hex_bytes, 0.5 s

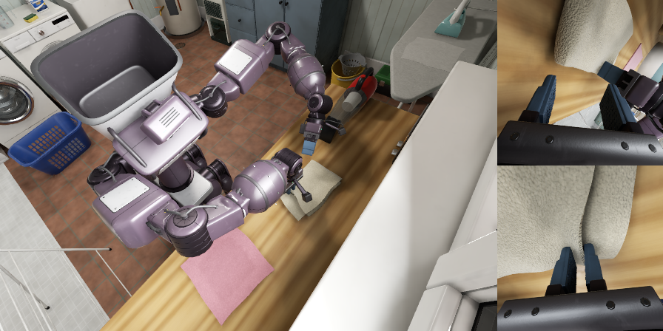R 61 791 433, 4 100 4, -75 5 -66, 15. L 147 746 561, -26 71 -66, -25 -71 -66, 60. Camera 820, -9 82 56, 99 11 0

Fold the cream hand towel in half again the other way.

802806803800800800AF98008008008008008005D4
